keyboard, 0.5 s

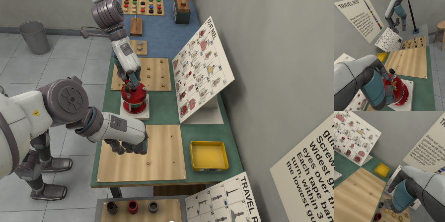R -62 539 285, 0 100 0, 100 0 6, 11, tips 22 36 153, 23 80 155, 9 55 92. L -99 585 592, 0 100 0, -70 0 72, 7, tips 25 -37 133, 27 -73 134, 9 -56 79. Base. Camera 728, 6 78 62, 100 -8 0

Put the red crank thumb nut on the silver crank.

L> z5 thumb 0 2 0 index -1 -7 1 middle 0 1 4
